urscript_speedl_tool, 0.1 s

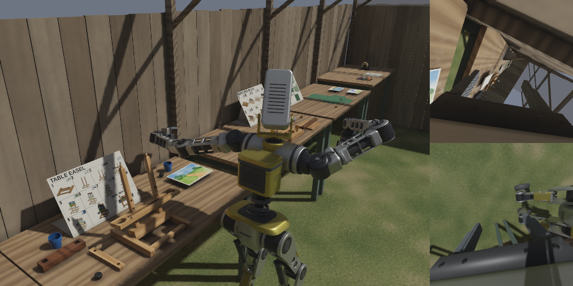R 654 787 1643, -11 98 -14, -62 -18 -76, 88. L -253 818 2123, 51 27 82, -5 -94 34, 92. Base. Camera 1036, 0 38 93, 100 0 0

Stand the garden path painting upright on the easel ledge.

speedl(in_tool([0.000, 0.000, 0.000, 0.00, 0.00, 0.00]), a=5) # right
rq_move(51) # right
speedl(in_tool([-0.035, -0.156, -0.167, 0.00, -0.20, 0.10]), a=5) # left
rq_move(42) # left
set_base([0.000, 0.000, 0.00])
